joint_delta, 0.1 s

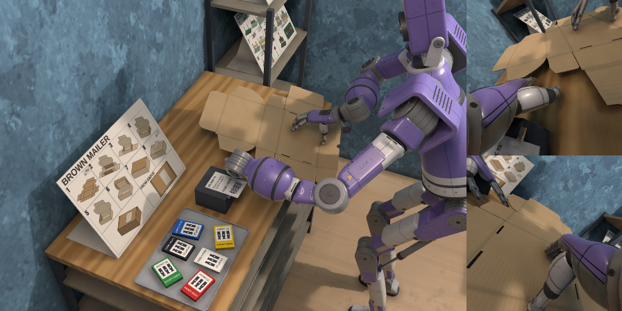R joints 67 30 -87 129 -10 -98 85, 405 -19 843, 27 0 -96, 96 1 27, 96, tips 16 -10 122, 21 106 124, 4 106 125, -13 107 122. L joints 61 46 -30 75 82 -70 -54, 547 294 824, 0 0 -100, -54 84 0, 65, tips 67 -69 96, 27 -144 97, 4 -154 102, -18 -145 97. Torso joints 429. Base. Camera 67 1389 2067, 30 -66 -68, -91 -41 0

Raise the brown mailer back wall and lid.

R497500496494491505504500t503502501i500500500m500498500 L506486493490490506501501t499500501i500499499m500501500
